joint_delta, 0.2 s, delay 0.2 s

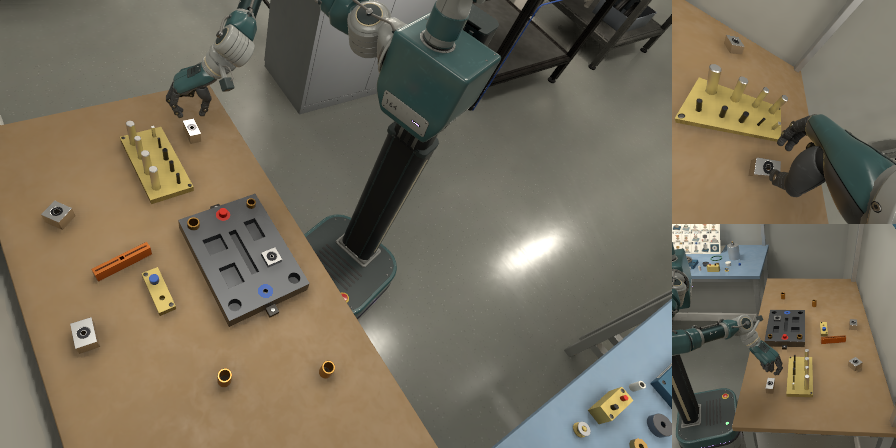R joints 65 98 -82 130 44 -68 84, 397 -412 103, -1 0 -100, 78 -63 -1, 37, tips 15 21 124, 24 73 125, 6 73 125, -10 40 66, -21 39 59. Torso joints 730. Base. Camera 930 325 980, -53 -24 -81, -65 72 21

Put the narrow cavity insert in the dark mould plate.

R428546484460487718352502t500498500i500501500m500501500r500500500l500500500 T502 B500500500
